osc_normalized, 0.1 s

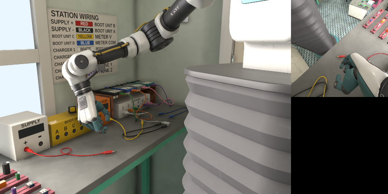R 196 -468 72, -67 -12 -74, 47 69 -54, 11, tips 17 29 106, 17 66 108, 7 44 74, -10 40 66, -21 39 60. Base. Camera 459 294 361, -46 -86 -23, -88 47 0

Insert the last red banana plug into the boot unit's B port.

[0.037, 0.047, -0.011, 0.115, -0.075, 0.101, 0.77, 0.000, 0.000, 0.000, 0.000, 0.000, 0.000, 0.000, 0.000, 0.000, 0.000, 0.000, 0.000, 0.000, 0.000, 0.000, 0.000, 0.000, 0.000]
